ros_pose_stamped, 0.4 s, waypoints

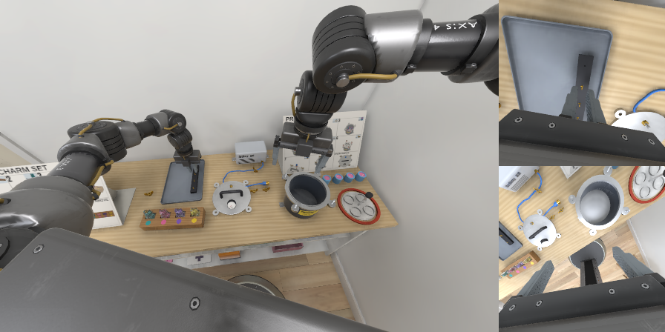R 456 -34 1134, 0 0 -100, 0 -100 0, 110. L 565 425 837, 0 0 -100, 26 -97 0, 17. Base. Camera 125 19 1493, 62 16 -77, 25 -97 0
right_pose: {position: {x: 0.4557, y: -0.0338, z: 1.1343}, orientation: {x: 1.000, y: 0.000, z: 0.000, w: 0.000}}
right_gripper: {position: 0.1100}
left_pose: {position: {x: 0.5647, y: 0.4249, z: 0.8369}, orientation: {x: -0.992, y: -0.129, z: 0.000, w: 0.002}}
left_gripper: {position: 0.0170}
base: {forward: 0.0000, left: 0.0000, turn_left: 0.000}

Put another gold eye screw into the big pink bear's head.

right_pose: {position: {x: 0.4558, y: -0.0337, z: 1.1343}, orientation: {x: 1.000, y: 0.000, z: 0.001, w: 0.000}}
left_pose: {position: {x: 0.5659, y: 0.4245, z: 0.8141}, orientation: {x: -0.992, y: -0.129, z: 0.003, w: -0.001}}
base: {forward: -0.0001, left: 0.0001, turn_left: 0.000}
